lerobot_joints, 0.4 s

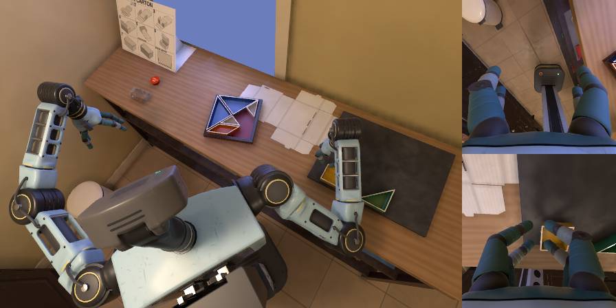R joints -51 20 76 131 -118 113 -61, 119 -521 82, 1 0 -100, -86 -52 -1, 16, tips 18 -16 131, 19 16 131, -19 16 131, -19 -16 131. L joints 97 25 -76 67 -91 108 -47, 559 149 269, 0 0 -100, 0 -100 0, 112, tips 19 66 131, 19 -66 131, -19 -66 131, -19 66 131. Torso joints 687. Base. Camera -87 -140 963, 43 -8 -90, -47 -87 -15
{"right_j1.pos": -50.7, "right_j2.pos": 20.1, "right_j3.pos": 75.5, "right_j4.pos": 131.0, "right_j5.pos": -118.2, "right_j6.pos": 113.4, "right_j7.pos": -61.3, "right_grip.pos": 14, "right_thumb_x.pos": 18.5, "right_thumb_y.pos": -16.4, "right_thumb_z.pos": 131.0, "right_index_x.pos": 18.6, "right_index_y.pos": 15.7, "right_index_z.pos": 131.0, "right_middle_x.pos": -18.6, "right_middle_y.pos": 15.8, "right_middle_z.pos": 131.3, "right_ring_x.pos": -18.6, "right_ring_y.pos": -16.0, "right_ring_z.pos": 131.5, "left_j1.pos": 97.1, "left_j2.pos": 24.7, "left_j3.pos": -75.7, "left_j4.pos": 67.0, "left_j5.pos": -90.7, "left_j6.pos": 108.5, "left_j7.pos": -47.0, "left_grip.pos": 100, "left_thumb_x.pos": 18.6, "left_thumb_y.pos": 66.1, "left_thumb_z.pos": 131.0, "left_index_x.pos": 18.6, "left_index_y.pos": -66.1, "left_index_z.pos": 131.0, "left_middle_x.pos": -18.6, "left_middle_y.pos": -66.1, "left_middle_z.pos": 131.0, "left_ring_x.pos": -18.6, "left_ring_y.pos": 66.1, "left_ring_z.pos": 131.0, "t1.pos": 687.2, "forward.pos": 0.0, "left.pos": 0.0, "turn_left.pos": 0.0}

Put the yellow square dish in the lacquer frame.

{"right_j1.pos": -56.9, "right_j2.pos": 9.7, "right_j3.pos": 81.5, "right_j4.pos": 130.4, "right_j5.pos": -117.3, "right_j6.pos": 108.7, "right_j7.pos": -70.9, "right_grip.pos": 14, "right_thumb_x.pos": 18.5, "right_thumb_y.pos": -16.3, "right_thumb_z.pos": 131.0, "right_index_x.pos": 18.6, "right_index_y.pos": 16.0, "right_index_z.pos": 131.1, "right_middle_x.pos": -18.6, "right_middle_y.pos": 15.6, "right_middle_z.pos": 130.5, "right_ring_x.pos": -18.6, "right_ring_y.pos": -16.8, "right_ring_z.pos": 131.0, "left_j1.pos": 97.1, "left_j2.pos": 24.6, "left_j3.pos": -75.7, "left_j4.pos": 66.8, "left_j5.pos": -90.7, "left_j6.pos": 108.5, "left_j7.pos": -47.1, "left_grip.pos": 100, "left_thumb_x.pos": 18.6, "left_thumb_y.pos": 66.1, "left_thumb_z.pos": 131.0, "left_index_x.pos": 18.6, "left_index_y.pos": -66.1, "left_index_z.pos": 131.0, "left_middle_x.pos": -18.6, "left_middle_y.pos": -66.1, "left_middle_z.pos": 131.0, "left_ring_x.pos": -18.6, "left_ring_y.pos": 66.2, "left_ring_z.pos": 131.0, "t1.pos": 686.5, "forward.pos": 0.0, "left.pos": 0.0, "turn_left.pos": 0.0}
